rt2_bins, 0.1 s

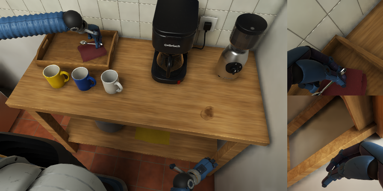R 320 -635 615, 21 -37 -91, 70 -59 40, 15, tips 15 27 144, 23 56 142, 6 56 142, -11 57 138. L 798 20 903, -6 -6 -100, -99 11 6, 0, tips 15 -36 143, 24 -45 143, 6 -45 142, -9 -35 57. Camera 29 -385 1667, 53 11 -84, 17 -99 -2

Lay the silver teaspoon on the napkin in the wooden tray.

0 128 128 128 128 128 128 223 128 128 128 128 128 128 128 128 128 128 128 128 128 128 126 128 128 128 255 128 128 128 128 128 128 128 128 128 128 128 128
